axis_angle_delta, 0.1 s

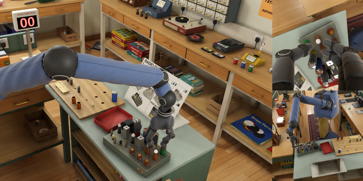R 77 -1062 152, 4 5 -100, -31 95 4, 27, tips 0 -25 176, 15 24 178, -15 24 178. Base. Camera -1025 -982 1127, 85 3 -53, 8 -99 6

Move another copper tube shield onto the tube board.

position: 0.0 0.0 -0.4; rotation: -0.77 0.64 0.03 0.1; gripper: 2.7; thumb: 0.0 0.0 0.0; index: 0.0 -0.1 0.0; middle: 0.0 -0.1 0.0
base: 0.0 0.0 0.0
